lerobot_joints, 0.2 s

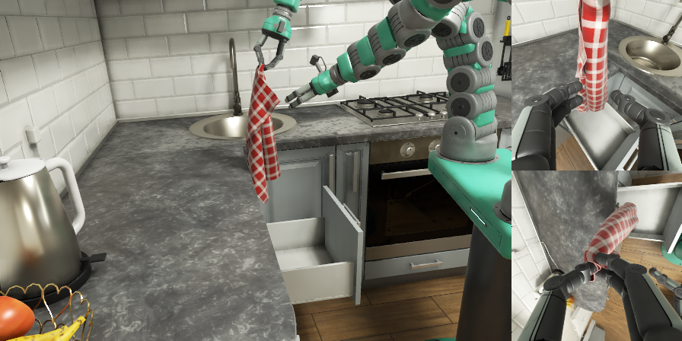R joints 50 5 -23 11 67 30 149, 696 -192 1182, 37 24 -90, -88 -24 -42, 0, tips 0 -7 145, 12 5 147, -12 3 147. L joints -38 2 16 32 44 -10 23, 601 -128 1082, 75 -43 -50, -50 -87 0, 40, tips 0 29 145, 12 -28 147, -12 -28 147. Camera 598 1085 1324, 11 -93 -36, -99 -9 -6
{"right_j1.pos": 50.2, "right_j2.pos": 4.6, "right_j3.pos": -23.2, "right_j4.pos": 11.1, "right_j5.pos": 67.2, "right_j6.pos": 30.3, "right_j7.pos": 149.1, "right_grip.pos": 0, "right_thumb_x.pos": 0.0, "right_thumb_y.pos": -6.5, "right_thumb_z.pos": 145.4, "right_index_x.pos": 11.5, "right_index_y.pos": 5.1, "right_index_z.pos": 147.1, "right_middle_x.pos": -11.5, "right_middle_y.pos": 3.5, "right_middle_z.pos": 146.7, "left_j1.pos": -38.3, "left_j2.pos": 1.6, "left_j3.pos": 16.2, "left_j4.pos": 32.4, "left_j5.pos": 44.2, "left_j6.pos": -9.6, "left_j7.pos": 23.1, "left_grip.pos": 32, "left_thumb_x.pos": 0.0, "left_thumb_y.pos": 29.3, "left_thumb_z.pos": 145.3, "left_index_x.pos": 11.5, "left_index_y.pos": -28.3, "left_index_z.pos": 146.9, "left_middle_x.pos": -11.5, "left_middle_y.pos": -27.7, "left_middle_z.pos": 146.8}

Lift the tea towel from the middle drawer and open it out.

{"right_j1.pos": 49.9, "right_j2.pos": 4.7, "right_j3.pos": -23.0, "right_j4.pos": 11.1, "right_j5.pos": 66.9, "right_j6.pos": 30.3, "right_j7.pos": 157.1, "right_grip.pos": 0, "right_thumb_x.pos": 0.0, "right_thumb_y.pos": 9.8, "right_thumb_z.pos": 136.9, "right_index_x.pos": 11.5, "right_index_y.pos": -8.3, "right_index_z.pos": 140.7, "right_middle_x.pos": -11.5, "right_middle_y.pos": -9.1, "right_middle_z.pos": 140.6, "left_j1.pos": -38.3, "left_j2.pos": 1.6, "left_j3.pos": 16.2, "left_j4.pos": 32.4, "left_j5.pos": 44.2, "left_j6.pos": -9.6, "left_j7.pos": 23.1, "left_grip.pos": 32, "left_thumb_x.pos": 0.0, "left_thumb_y.pos": 29.3, "left_thumb_z.pos": 145.2, "left_index_x.pos": 11.5, "left_index_y.pos": -28.3, "left_index_z.pos": 146.8, "left_middle_x.pos": -11.5, "left_middle_y.pos": -28.2, "left_middle_z.pos": 146.7}
